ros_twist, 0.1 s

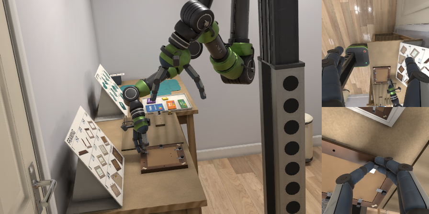R 500 10 838, 5 0 -100, 43 -90 2, 3, tips 0 -11 145, 12 7 145, -12 11 146. L 358 497 1192, 2 2 -100, 99 -14 2, 126, tips 0 75 145, 12 -74 147, -12 -74 147. Base. Camera 447 1669 1502, -3 -96 -28, -99 6 -11

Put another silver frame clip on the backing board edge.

right_twist: {linear: {x: -0.007, y: -0.007, z: -0.019}, angular: {x: 0.00, y: 0.00, z: 0.00}}
right_gripper: {position: 0.000}
right_thumb: {thumb_x: 0.000, thumb_y: 0.000, thumb_z: 0.000}
right_index: {index_x: 0.000, index_y: 0.000, index_z: 0.000}
right_middle: {middle_x: 0.000, middle_y: 0.000, middle_z: 0.000}
left_twist: {linear: {x: 0.000, y: 0.000, z: 0.000}, angular: {x: 0.00, y: 0.00, z: 0.00}}
left_gripper: {position: 0.126}
left_thumb: {thumb_x: 0.000, thumb_y: 0.000, thumb_z: 0.000}
left_index: {index_x: 0.000, index_y: 0.000, index_z: 0.000}
left_middle: {middle_x: 0.000, middle_y: 0.000, middle_z: 0.000}
cmd_vel: {linear: {x: 0.000, y: 0.000}, angular: {z: 0.00}}
